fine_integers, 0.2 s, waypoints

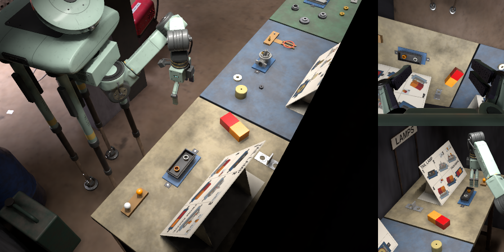R 574 -24 267, 0 0 -100, 0 100 0, 120. Base. Camera 947 -792 1180, -25 54 -80, 93 37 -4
57391,-2395,26676,-17,31412,-4,11993,0,0,0

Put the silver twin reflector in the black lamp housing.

57378,-2396,26677,-6,31414,-2,11997,1201,0,0
